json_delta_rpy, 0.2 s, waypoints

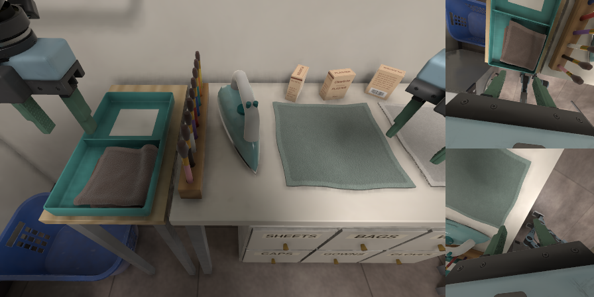R 415 -301 1022, 0 0 -100, -78 -62 0, 57. L 434 239 1041, 0 0 -100, -1 -100 0, 56. Base. Head 0 52. Camera 199 0 1277, 62 0 -78, 0 -100 0

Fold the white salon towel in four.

{"right": {"position": {"x": 0.0, "y": -0.2, "z": -0.1}}, "left": {"position": {"x": 0.0, "y": -0.2, "z": 0.1}}, "base": {"forward": 0.1, "left": -5.1, "turn_left": 0.0}, "head": {"pan": 0.1, "tilt": 0.0}}
